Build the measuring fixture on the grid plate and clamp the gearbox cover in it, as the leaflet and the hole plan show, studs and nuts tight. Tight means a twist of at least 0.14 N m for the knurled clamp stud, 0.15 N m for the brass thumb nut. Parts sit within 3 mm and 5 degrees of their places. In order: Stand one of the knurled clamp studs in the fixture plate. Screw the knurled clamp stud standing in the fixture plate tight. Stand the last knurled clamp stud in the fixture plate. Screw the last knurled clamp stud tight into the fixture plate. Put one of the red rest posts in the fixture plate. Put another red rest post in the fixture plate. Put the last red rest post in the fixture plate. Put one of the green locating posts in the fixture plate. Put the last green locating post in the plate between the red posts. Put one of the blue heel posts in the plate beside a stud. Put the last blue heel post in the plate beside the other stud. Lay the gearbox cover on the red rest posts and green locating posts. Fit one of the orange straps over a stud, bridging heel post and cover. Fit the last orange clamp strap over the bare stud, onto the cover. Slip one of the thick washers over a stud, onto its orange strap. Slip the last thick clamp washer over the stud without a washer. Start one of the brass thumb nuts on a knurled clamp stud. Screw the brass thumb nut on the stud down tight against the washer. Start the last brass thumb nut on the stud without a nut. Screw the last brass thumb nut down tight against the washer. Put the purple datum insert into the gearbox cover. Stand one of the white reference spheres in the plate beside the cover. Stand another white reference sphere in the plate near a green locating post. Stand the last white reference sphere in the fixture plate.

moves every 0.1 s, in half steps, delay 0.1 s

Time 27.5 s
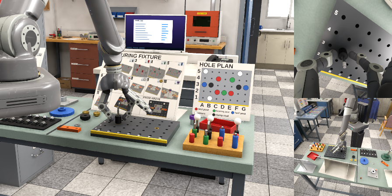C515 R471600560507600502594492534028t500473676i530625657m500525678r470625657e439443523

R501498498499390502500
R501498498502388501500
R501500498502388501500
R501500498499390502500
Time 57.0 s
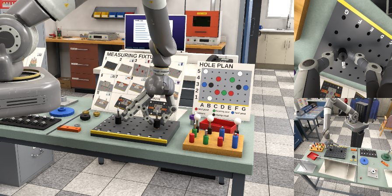C515 R510599547494600499401493485019t500477676i530619662m500519677r470619661e488459485

R498498499500544500500i500492506r500492506
R498498499500570500500i500492506r500492506
R498500499500594500500i500492505r500492505
R498500499502606501500i500492505r500492505
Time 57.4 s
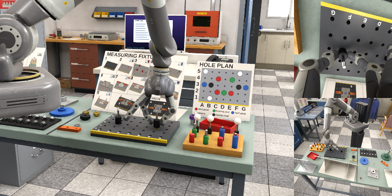C515 R509600547494600502407494536018t500478676i530610668m500519677r470610668e485456487

R498500499502606501500i500492505r500492505
R498500499500606500500i500492505r500492505
R498500499500608500500
R498498499500608500500
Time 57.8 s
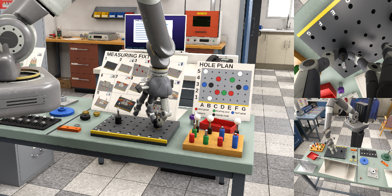C515 R509600547498600507463493593018t500478675i530601674m500519677r470601674e479452493

R500498500499608502500
R500500500499608502500
R500500500500606500500
R501500498501606498500
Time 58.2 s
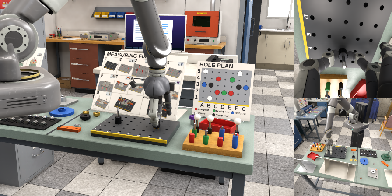C515 R509600547503600506544493590018t500478675i530600675m500520677r470599675e471449502

R501498498498608499500
R501500498498608499500
R501500498500608500500
R501500498500606500500
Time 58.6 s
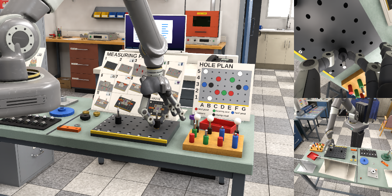C515 R509600548507600502596493528018t500478675i530600675m500520677r470599675e462448513

R501500498500606500500
R499500497498608499500
R501500496498608499500
R501500496500606500500
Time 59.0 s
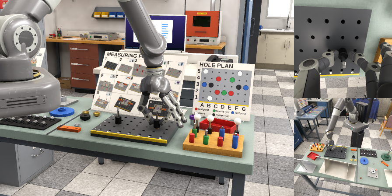C515 R510600548506600496585493448018t500478675i530600675m500519677r470599675e453451524

R501500496500606500500
R501500496499606502500
R499500497499608502500
R499502497498608499500
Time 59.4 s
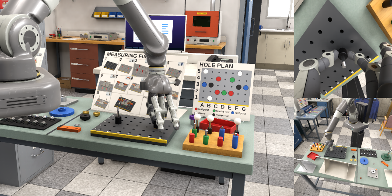C515 R510600547501600494519494402018t500478676i530600675m500519677r470599675e447456533

R499502497498606499500
R501502496500606500500
R501502496499608502500
R499500497499608502500
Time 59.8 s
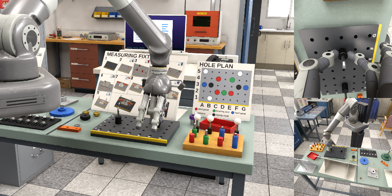C515 R510600547496600495441493420018t500478676i530600675m500519677r470599675e442463541

R499500497500606500500
R499502497500606500500
R498502499500606500500
R498500499500574500500
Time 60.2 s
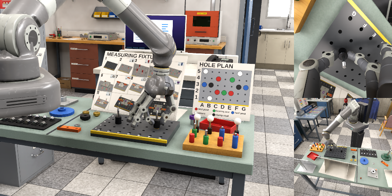C515 R510600547493600500401493489018t500478675i530600675m500519677r470599675e437469547

R498500499499530502500
hold
hold
hold
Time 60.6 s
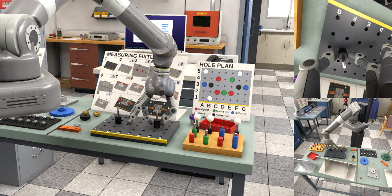C515 R510600547493600500400493502018t500478676i530600675m500519677r470599675e437470548

Rt500517493m500476489
R500500500500498500500t500508497m500489496
R498500499500496500500t500499500m500500501
R498500499500492500500t500498500m500501500
R500500500500472500500t500497500m500503500
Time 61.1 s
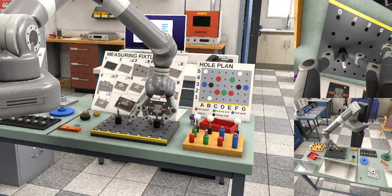C515 R510600547493600500400493500021t500476676i530600675m500521678r470599675e437470547

R499502502500448500500
R499500502500422500500
R500500500500400500500t500499500
R500498500500390500500
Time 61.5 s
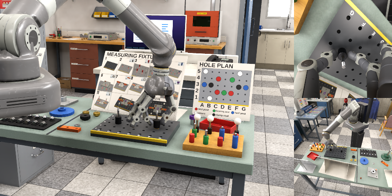C515 R510600547494600497411493454026t500474676i530600675m500523678r470599675e440466544

R500498500500388500500
R500500500500390500500i500506497m500501500r500506497
R500500500500390500500i500513492r500513492
R498498499500388500500i500513492m500501500r500517488
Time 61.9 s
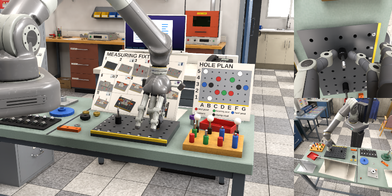C515 R510600547498600493477493403027t500473676i530603673m500523678r470603673e444459537

R498498499502390501500i500510493m500501500r500515489
R498500499502390501500i500509493r500512491
R501500498500390500500r500508494
R501500498500390500500i500506495r500504496
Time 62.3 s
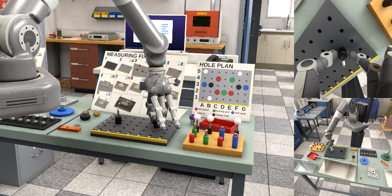C515 R510600547504600494558493419028t500473676i530614666m500524678r470621660e450453528

R498500499500388500500t500499500i500506495r500502498
R498498499500390500500r500502498
R498498499500390500500i500505496r500503497
R500500500502390501500i500505496r500505496
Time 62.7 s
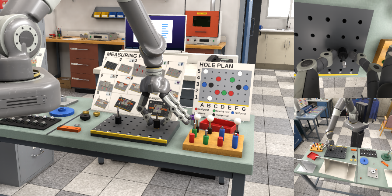C515 R509600547507600499599492492028t500473676i530617664m500525678r470621660e458449518

R501500498501390503500i500505496
R502500497499390502500i500505495
R501500498500390500500r500501499
R498500499502390501500i500504496
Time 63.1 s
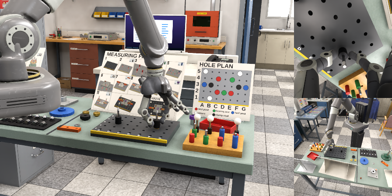C515 R509600547505600504571493570029t500473676i530621660m500525678r470625657e467448507

R498500499502390501500i500503497
R501500498500390500500i500503497
R503500499500390500500
R502500501499390502500i500503497
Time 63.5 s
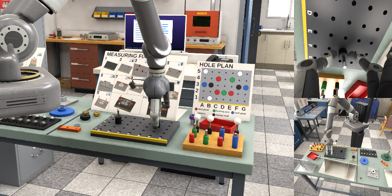C515 R509600547500600507494493600029t500473676i530619662m500525678r470625657e476451495

R503500499499394502500i500503497
R500500500500396500500i500506494
R500500500502396501500
R500500500500394500500
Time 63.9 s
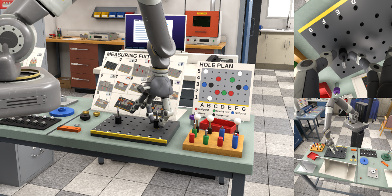C515 R509600547495600504422493563029t500473676i530618663m500525678r470625657e484455488

R502500501500394500500
R501500503500396500500
R499500502500396500500i500506495
R500500500500422500500i500503497
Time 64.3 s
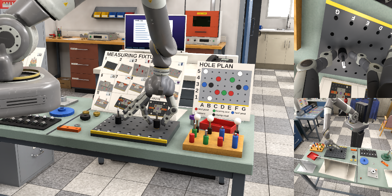C515 R510600547493600499401493486029t500473676i530619662m500525678r470625657e488460484

R500500500500466500500i500503497
Ri500503497
hold
Rt500501500
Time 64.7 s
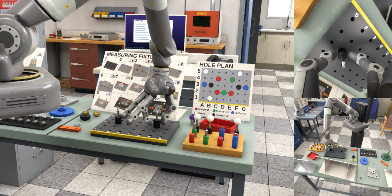C515 R510600547494600498408493462029t500473676i530623658m500525678r470625657e489460484

Rt500505500m500496500
hold
Rt500505500m500496500
Rt500499500m500496500
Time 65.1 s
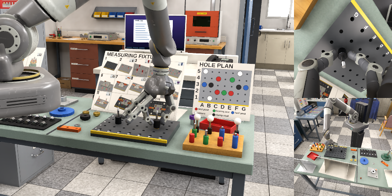C515 R510600547494600498408493462022t500475676i530624657m500521678r470625657e489460484

Rm500495500
Rt500506498i500499501m500493498r500499501
Rt500515495i500493506m500484493r500495504
Rt500522492m500475488r500493506
R500500500500516500500t500521492i500492506m500474488r500493506
R498500499500540500500i500492506m500473488r500492506
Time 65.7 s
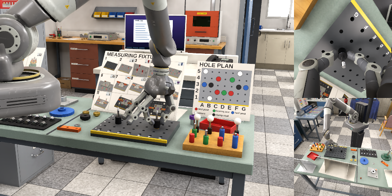C515 R510600547493600498406493467018t500477676i530618663m500519677r470619662e489460484

R498500499500568500500i500492506r500492506
R498500499500592500500i500492505r500492506
R498500499500606500500i500492505r500492505
R498500499500610500500i500492505r500492505
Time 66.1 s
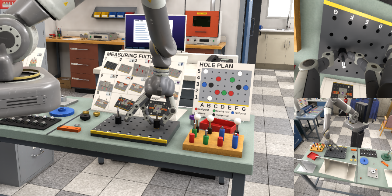C515 R509600547494600503405493531018t500477676i530608669m500519677r470610669e485457487

R498500499499610502500i500492505
R498500499499610502500i500492505r500494503
R499500497500608500500
R499500497500608500500r500495502
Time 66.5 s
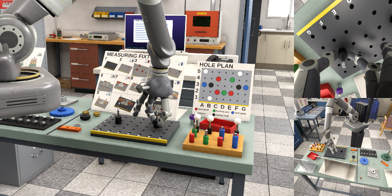C515 R509600547497600506460493591018t500478676i530599675m500519678r470601673e479452493

R498500499500610500500i500499500r500495502
R498500499500610500500r500495502
R500500500500608500500
R500500500498610499500i500498501m500472487r500497501
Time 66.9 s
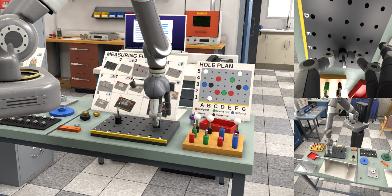C515 R509600547503600507542493591018t500478676i530598675m500519678r470596675e471449502

R500500500498614499500
R500500500500614500500
R500500500500614500500
R501500498500614500500
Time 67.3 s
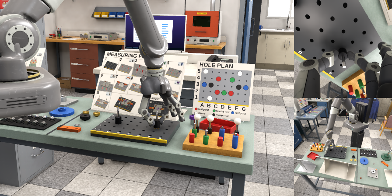C515 R510600548506600502596493526018t500478676i530596676m500519678r470594676e462448514

R501500498498614499500
R501500498498614499500
R501502498500614500500
R499502497500614500500
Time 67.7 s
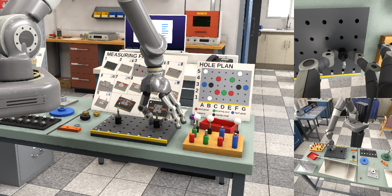C515 R510600548505600496581494442018t500478676i530596676m500519678r470594676e453452525

R498502499498614499500
R498502499498614499500
R498502499500614500500
R498502499500614500500
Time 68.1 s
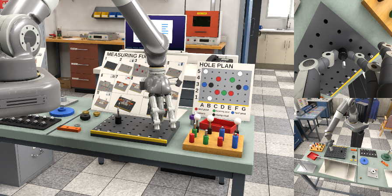C515 R510600547500600493506493400018t500478676i530596676m500519678r470594676e446457535

R498502499500614500500
R498502499500614500500
R498502499499614502500e484528528
R498502499499614502500
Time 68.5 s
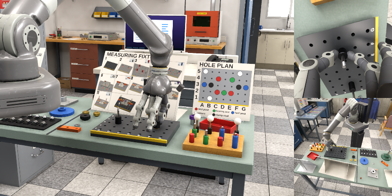C515 R510600547495600495427493432018t500478676i530596676m500519678r470594676e441464542

R498502499500602500500
R498500499500560500500
R497502501500518500500
hold
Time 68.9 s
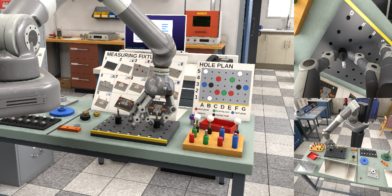C515 R510600547493600499403493475018t500478676i530596676m500519678r470594676e439468545

hold
R497500501t500514495m500480492
R498500499500496500500t500504499m500494498
R498500499500494500500t500499500m500501500
R498500499500490500500t500498500m500502500
